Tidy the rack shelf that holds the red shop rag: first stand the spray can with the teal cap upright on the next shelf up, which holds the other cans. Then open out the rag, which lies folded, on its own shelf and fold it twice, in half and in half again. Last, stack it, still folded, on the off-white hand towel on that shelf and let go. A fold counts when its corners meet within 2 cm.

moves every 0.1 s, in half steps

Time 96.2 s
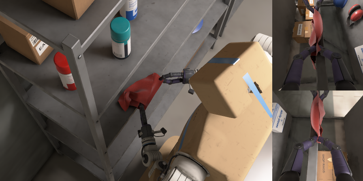C566 R527908442401502490498400501000t500493647i500506646e632861432 L503909408482502598501600498000t500506647i500490648e512866300

hold
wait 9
R499466499501500499500 L499466499
R499434499 L499434499497500500500
R499422499500500497500 L499420499496500499500
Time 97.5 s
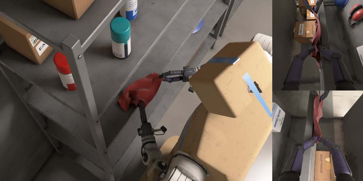C566 R526901442401503490497400500000t500493647i500506646e636859431 L502902408481503598501600497000t500506647i500490648e508865295

R497422500500500497500 L497420500497500500500t500473483i500538475
R492418506 L493418504t500474484i500537477
R485416510501502499500 L488416510499498499500i500538476
R481414512 L481412515t500473484e463484498
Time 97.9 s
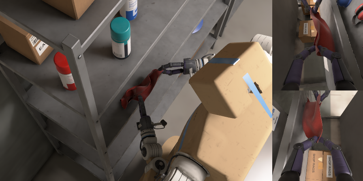C566 R524884444401506490494400500000t500493647i500505646e642856431 L501885409481506598501600494000t500506647i500490648e501862290

R478410515500502500500 L478410515500496500500t500473483i500539475e463484504
R476412516500502500500 L476412516t500472482i500539474
R476412516500504500500 L475412518500496500500i500540473
R474414519500504500500 L472412521500494500500t500471482i500541473
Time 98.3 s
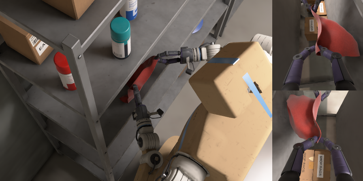C566 R520868447401507492493400500000t500493647i500505646e642855435 L496869413479507597501600494000t500506647i500490648e494858292

R468422522500504500500 L470420523500494500500i500541472
R457428531500506500500 L460426531500492500500
R450432535500508500500 L450432538500488500500
R447438538501508501500 L447436541500488500500e475482556
